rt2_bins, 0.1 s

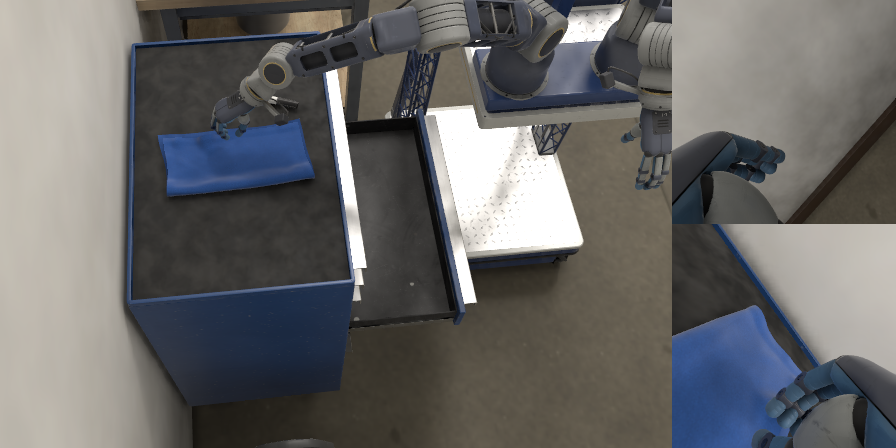R 337 -807 454, 0 -4 -100, 9 -99 4, 13, tips 13 28 103, 17 52 105, 3 54 104, -11 55 102. L 617 -73 663, 0 0 -100, -100 0 0, 81, tips 13 10 103, 18 -89 104, 3 -89 105, -11 -90 102. Camera 1254 -731 1745, -46 8 -88, 12 99 3

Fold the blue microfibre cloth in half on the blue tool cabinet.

0 126 110 126 126 127 128 222 128 126 129 128 129 128 128 128 128 128 128 128 128 128 128 128 128 128 0 128 128 128 128 128 128 128 128 128 128 128 128
